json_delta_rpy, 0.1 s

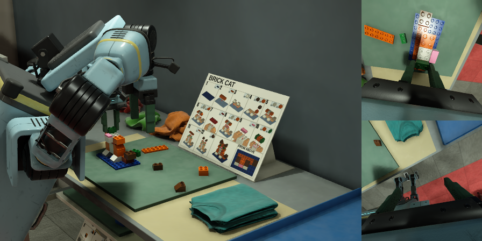R 317 -294 1139, 0 0 -100, 0 -100 0, 110. L 396 307 922, 0 0 -100, -98 -17 0, 34. Base. Camera -134 -1663 1613, 36 88 -31, 92 -38 -1

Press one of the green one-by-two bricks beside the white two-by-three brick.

{"left": {"position": {"x": 0.6, "y": -0.3, "z": -0.3}, "grip": 0.41}}
